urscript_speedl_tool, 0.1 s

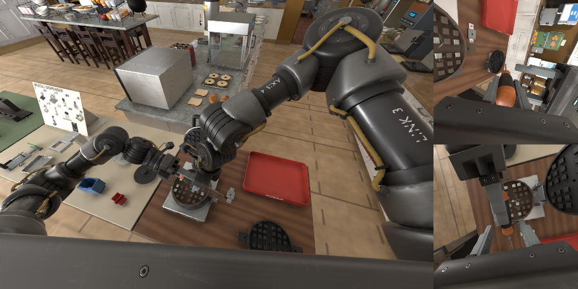R -61 479 223, -29 95 9, 31 0 95, 54. L -91 493 233, 84 47 -28, 42 -88 -21, 29. Base. Camera 1612, 0 78 63, 100 0 0

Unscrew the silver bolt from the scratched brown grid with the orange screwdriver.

speedl(in_tool([-0.129, 0.066, -0.068, -0.06, 0.41, -0.01]), a=5) # right
rq_move(130) # right
speedl(in_tool([0.011, -0.003, -0.028, 0.60, -0.16, 0.95]), a=5) # left
rq_move(255) # left
set_base([0.000, 0.000, 0.00])
